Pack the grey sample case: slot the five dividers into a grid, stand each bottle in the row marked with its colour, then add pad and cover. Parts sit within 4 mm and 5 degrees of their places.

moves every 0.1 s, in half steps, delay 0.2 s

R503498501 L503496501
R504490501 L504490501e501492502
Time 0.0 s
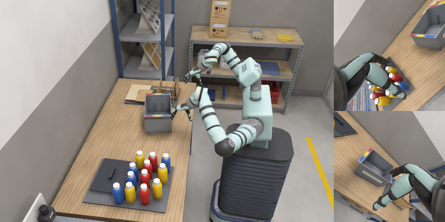C537 R535740650500600500402500520080t513490603i518589604m503590605e591708712 L514742560500600500598500480081t513510603i518411604m503410605e562732494

R506476500e510476497 L506476500e510474499
R508460500501500502500e515458495 L508458500501500502500e515454500
R508446500e517448493 L508446500e513446502
R506444500e514448491 L506444500e508446504
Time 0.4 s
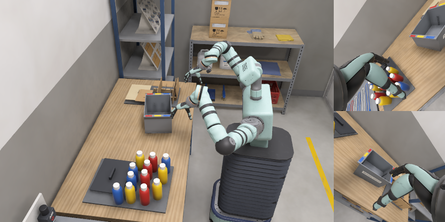C537 R536735650500600500402500520080t513490603i518589604m503590605e593703711 L514737560500600500598500480081t513510603i518411604m503410605e564726493

R501450502e512452492 L503450501e506450505
R499460503e509458495 L499460503e506454505
R499464503e507460496 L497464503e505458503
R499462503e509458495 L499460503e505456503
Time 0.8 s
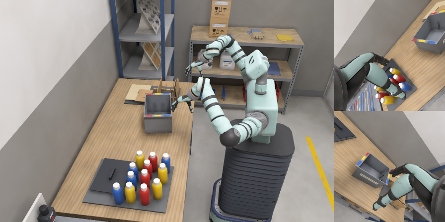C537 R536724650500600500402500520080t513490603i518589604m503590605e596692709 L515726560500600500598500480081t513510603i518411604m503410605e567714494

R501468502e507460496 L501466502e507458502
R501482502e504470499 L503480501500500500500e504468501
L503494501e502486499
L501500502
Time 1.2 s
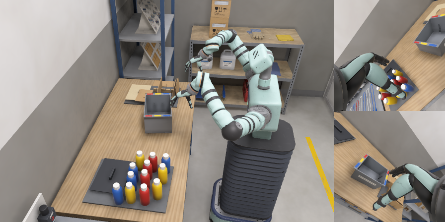C537 R535718650500600500402500520080t513490603i518589604m503590605e598683709 L514720560500600500598500480081t513510603i518411604m503410605e568706494

hold
hold
hold
B503498501
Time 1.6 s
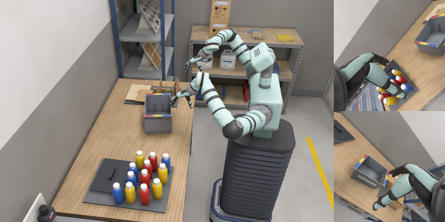C537 R535719650500600500402500520080t513490603i518589604m503590605e598683709 L514721560500600501598500480081t513510603i518411604m503410605e568706494

B511491504
B523482508
R491502513497500499500 B533475512
B541470515
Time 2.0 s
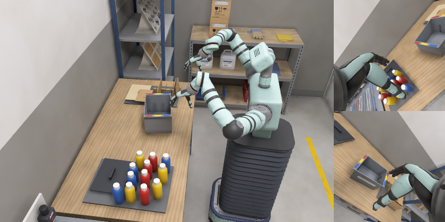C537 R533718651499600501402499519080t513490603i518589604m503590605e593683713 L512720561499600501598501481081t513510603i518411604m503410605e565705498

B545466516
L496498501 B545466516
B540469514
B533475512
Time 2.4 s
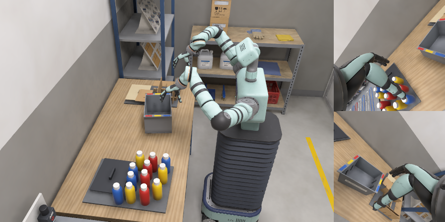C537 R509719669500600499401501514080t513490603i518589604m503590605e572684728 L493721577501600500599500486081t513510603i518411604m503410605e555706512

B523483508
R514492490 B511492504
hold
hold
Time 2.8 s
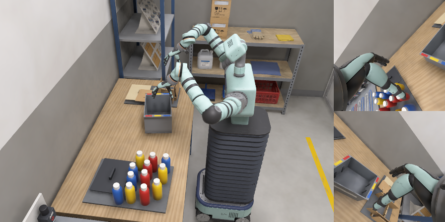C537 R502719673500600499401500512080t513490603i518589604m503590605e560683736 L488720582500600500599500488081t513510603i518411604m503410605e550705519

hold
hold
hold
hold
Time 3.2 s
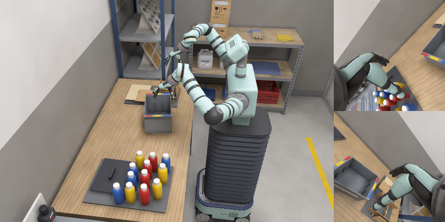C537 R503718672500600500401500512080t513490603i518589604m503590605e560683736 L489720580500600501599500488081t513510603i518411604m503410605e549705520

hold
hold
hold
R495496518
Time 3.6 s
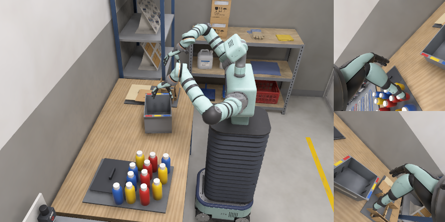C537 R503719672500600500401500512080t513490603i518589604m503590605e560683736 L489720581500600501599500488081t513510603i518411604m503410605e549705520

R482498543 L501498502
R469500570
R461500590499500498500
R461498598
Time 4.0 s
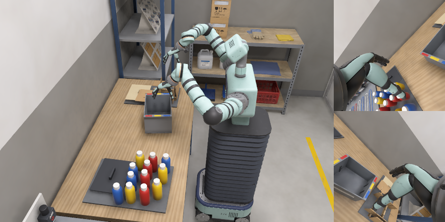C537 R499719680500600500401500512080t513490603i518589604m503590605e562686741 L489720580500600501599500488081t513510603i518411604m503410605e549706520

R461496598
R460496596502502499500
R459500596
R458506595
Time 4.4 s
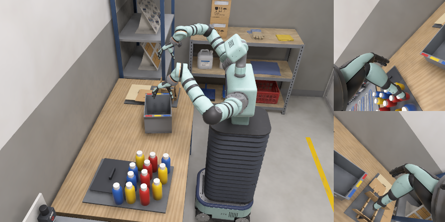C537 R488719704502600499401502512080t513490603i518589604m503590605e566691748 L489720581500600501599500488081t513510603i518411604m503410605e549705520

R457516593500500500500t500502501i500498501m500497500
R462534587t500508501i500492501m500492500
R468552579t500511501i500489501m500488500
R474570565t500512500i500488500m500488500
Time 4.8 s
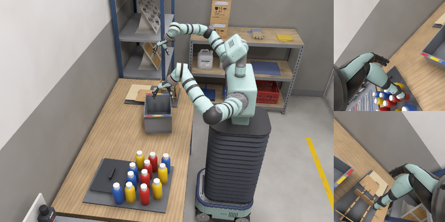C537 R480723722503600499401503512080t513493604i518586605m503586605e567696752 L489720581500600501599500488081t513510603i518411604m503410605e549706520

R481586546502502499500t500511500i500489500m500488500
R489596526t500512500i500489500m500488500
R496600514t500514500i500489500m500488500
R502602506t500513500i500489500m500488500
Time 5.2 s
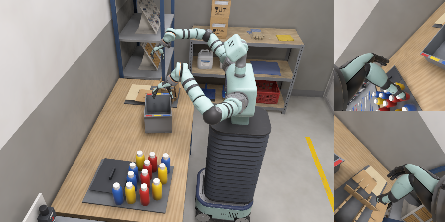C537 R475745733503600500401503513047t513509605i518569606m503569605e566704755 L489720581500600501599500488081t513510603i518411604m503410605e549705520

R503602501t500511500i500488500m500488500
R502602499t500509500i500494500m500495500
R504602499t500503500i500494500m500495500
R503600497t500504500m500496500
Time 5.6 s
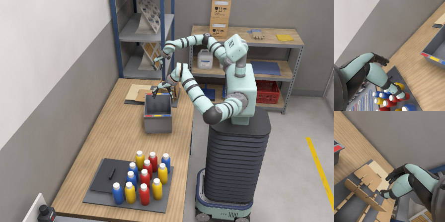C537 R475768734503600500401503513022t513522605i518557606m503557605e565713758 L489720581500600501599500488081t513510603i518411604m503410605e549705520

R501594497t500506498i500494498m500497499
R502574499t500501500i500499500m500498500
R504550499t500501500
R504524501t500499501
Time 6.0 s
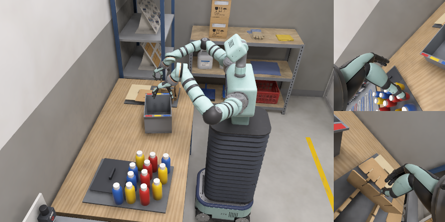C537 R474787734503600500401503513015t513526604i518553605m504554605e563722758 L489720581500600501599500488081t513510603i518411604m503410605e549705520

hold
hold
hold
hold
hold
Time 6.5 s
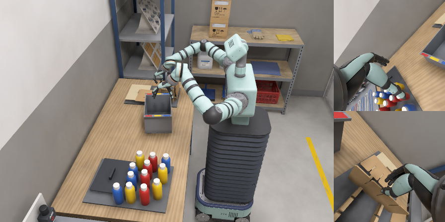C537 R475789734503600500401503513016t513525605i518554606m504553605e563723758 L489720581500600501599500488081t513510603i518411604m503410605e549705520

R502494499
hold
R504494499
hold
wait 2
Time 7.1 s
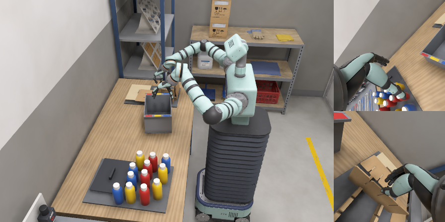C537 R475788734503600500401503513016t513525605i518554606m504553605e563723759 L489720581500600501599500488081t513510603i518411604m503410605e549705520

R504510501499500504500
R509522501500498506500
R509526501499498504500
R504530501
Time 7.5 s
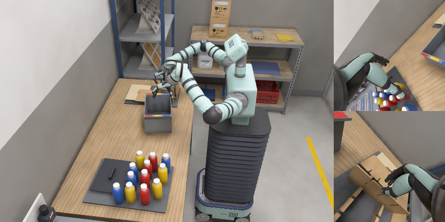C537 R475792734500600500401500512016t513525605i518554606m504553605e564724759 L489720581500600501599500488081t513510603i518411604m503410605e549705520

R502530499
R501524497
R501512497
R502502499
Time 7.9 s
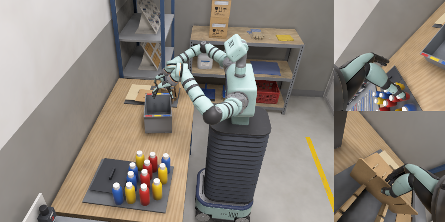C537 R475798734500600499401500512016t513525605i518554606m504553605e563728759 L489720581500600501599500488081t513510603i518411604m503410605e549705520

hold
Rt500504500i500496500m500497500
Rt500506500i500494500m500495500
Rt500506500i500493500m500494500
Rt500506500i500493500m500494500
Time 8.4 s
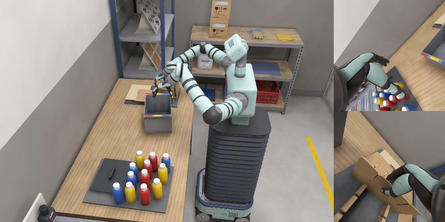C537 R475798734500600499401500512010t513528605i518551606m504551606e563728759 L489720581500600501599500488081t513510603i518411604m503410605e549705520

Rt500506500i500493500m500494500
hold
Rt500506498i500495498m500498499
Rt501512495i499493497m500498498
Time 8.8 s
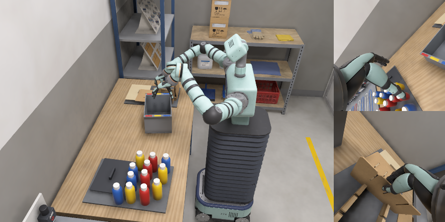C537 R475798734500600499401500512000t513532606i518545606m503545606e563728759 L489720581500600501599500488081t513510603i518411604m503410605e549705520

Rt502516493i499492496m500497497
Ri499493497
Ri499494497
Rt502514494i499494496
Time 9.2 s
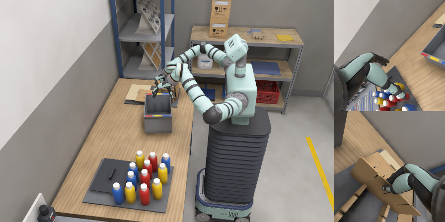C537 R475799734500600499401500512000t513533605i517543606m503544604e563728759 L489720581500600501599500488081t513510603i518411604m503410605e549705520

hold
R502494499
R502482499
R502468499e502482499
R504448499e504468499
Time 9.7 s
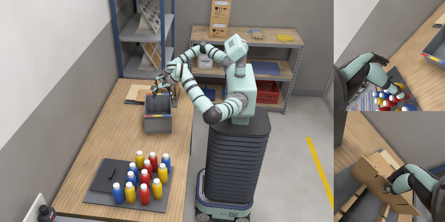C537 R475798734500600499401500512000t513534604i517545605m503545605e563728759 L489720581500600501599500488081t513510603i518411604m503410605e549705520

R504430499e509464501
R502410499
R502396499
R501386496
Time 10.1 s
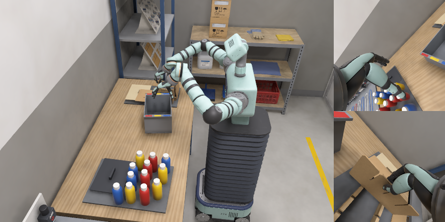C537 R476786734500600499401500512000t513534604i517545605m503545605e565720759 L489720581500600500599500488081t513510603i518411604m503410605e549706520

R502388487
R501398464
R498414438500496500500
R494442414498494501500t501512496i500490497
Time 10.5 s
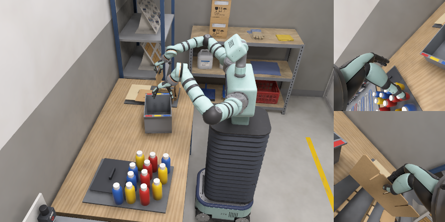C537 R475762732500600499401500512000t513534604i517545605m503545605e567711758 L489720581500600500599500488081t513510603i518411604m503410605e549706520

R493468397497494499500
R496486390497494499500
R495494389498494501500
R495496389496494501500
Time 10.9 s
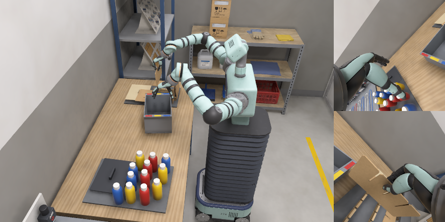C537 R474752712500600498400501508000t512534604i518544606m503545605e559707751 L489720581500600500599500488081t513510603i518411604m503410605e549706520

R496496390496494501500
R497496390496494501500
R497498390498494501500
R496498390498494501500
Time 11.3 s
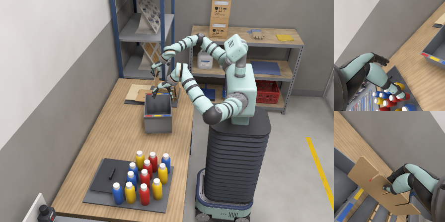C537 R472752684500600496400500503000t512534604i518544606m503545605e548705740 L489720581500600500599500488081t513510603i518411604m503410605e549705520

R494496391496494501500
R494496393496494501500
R497500401496494501500
R499512429
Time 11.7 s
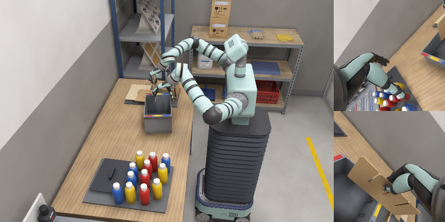C537 R470751660501600494400501499000t512534604i518544606m503545605e538704724 L489720581500600501599500488081t513510603i518411604m503410605e549705520

R501522462499498503500
R502516487
hold
hold
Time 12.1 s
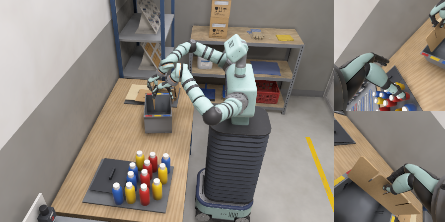C537 R470755649500600494400500497000t512534604i518544606m503545605e534706716 L489720580500600501599500488081t513510603i518411604m503410605e549705520

hold
hold
hold
hold
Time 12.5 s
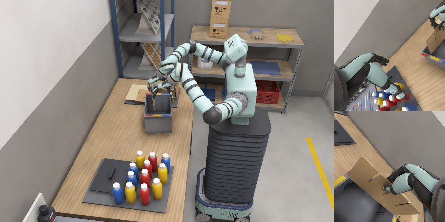C537 R470755649500600494400500497000t512534604i518544606m503545605e534706716 L489720581500600501599500488081t513510603i518411604m503410605e549705520

R504498505
hold
R503496503
hold
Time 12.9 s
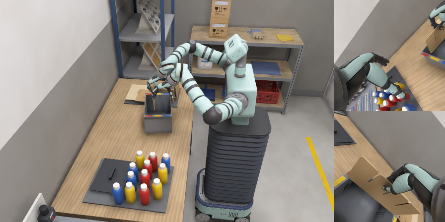C537 R470755649500600494400500497000t512534604i518544606m503545605e534707716 L489720581500600501599500488081t513510603i518411604m503410605e549705520

hold
R504502501501500504500
R504506501501502510500
R504506501502504512500
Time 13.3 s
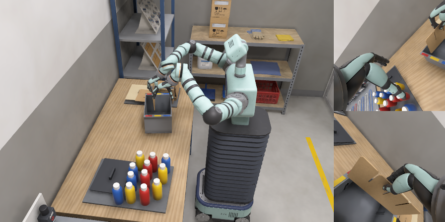C537 R470756649499600494400499497000t512534604i518544606m503545605e534706716 L489720581500600501599500488081t513510603i518411604m503410605e549705520

R504506501501504510500
R504512501500502506500
R503516501
R503512503
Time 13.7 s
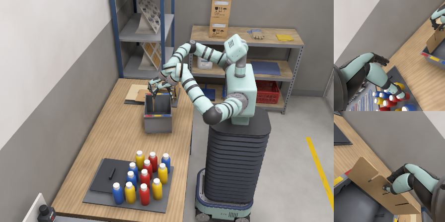C537 R470758649492600495400492499000t512534604i518544606m503545605e534707717 L489720581500600501599500488081t513510603i518411604m503410605e549705520

R502506506
R503502510
R504500511
R502500508
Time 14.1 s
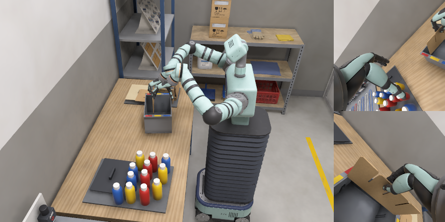C537 R470761650492599495400491499000t512534604i518544606m503545605e534708717 L489720581500600501599500488081t513510603i518411604m503410605e549705520

R503502503
R503506501
R502512499
R502516499
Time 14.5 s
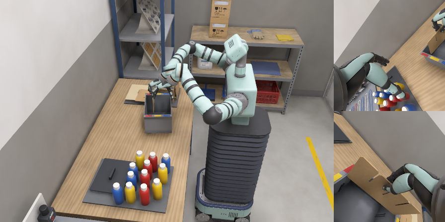C537 R470762650492599495400491499000t512534604i518544606m503545605e534709718 L489720581500600501599500488081t513510603i518411604m503410605e549705520

R503520497503500501500
R503528495507500502500
R504536492509500501500
R505542494506500500500
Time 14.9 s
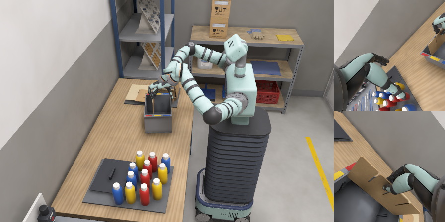C537 R470768649491600498400491499000t512534604i518544606m503545605e533711716 L489720581500600501599500488081t513510603i518411604m503410605e549705520

R504542499504500501500
R503526501
Rt502513495i499491496m500497499
hold
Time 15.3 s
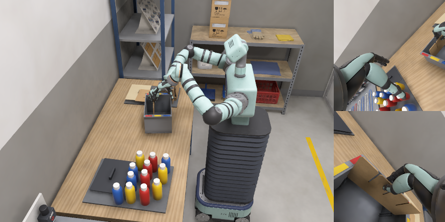C537 R470776649491600501400491499000t512534604i518544606m503545605e531715713 L489720581500600501599500488081t513510603i518411604m503410605e549705520

hold
R503500501
R503506501502502499500
R503514501
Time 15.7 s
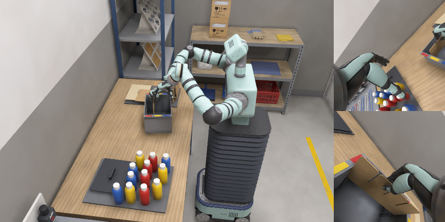C537 R470776649491600501400491499000t512534604i517544605m503546605e531715713 L489720581500600501599500488081t513510603i518411604m503410605e549705520

R503518501500502500500
R503518501
R503516503
R503508503
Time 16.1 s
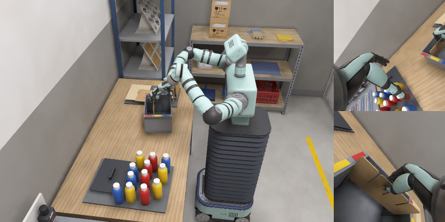C537 R470781649491600502400491500000t512534604i517544605m503546605e530717712 L489720581500600501599500488081t513510603i518411604m503410605e549705520

hold
hold
R503512501
R503528501
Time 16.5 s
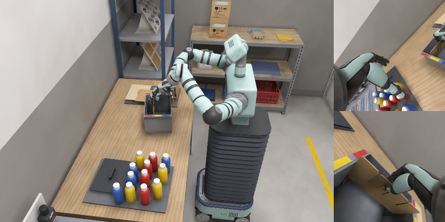C537 R470782649491600502400491500000t512534604i517544605m503546605e530718712 L489720581500600501599500488081t513510603i518411604m503410605e549705520

R503538501
R503542501
R503544501
R503542501502500499500
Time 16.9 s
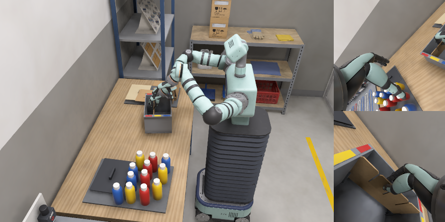C537 R470790649491600502400491500000t512534604i517544605m503546605e529723711 L489720581500600501599500488081t513510603i518411604m503410605e549705520

R504532501
R504522501
R503516503
R503514503
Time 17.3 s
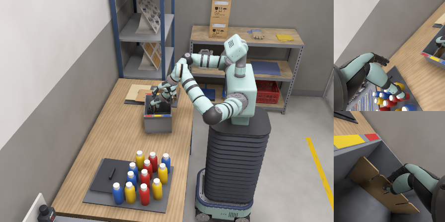C537 R470799649492600503400492500000t512534604i517545605m503546605e529727710 L489720581500600501599500488081t513510603i518411604m503410605e549705520

hold
hold
hold
Rt501506498i500495498m500498499
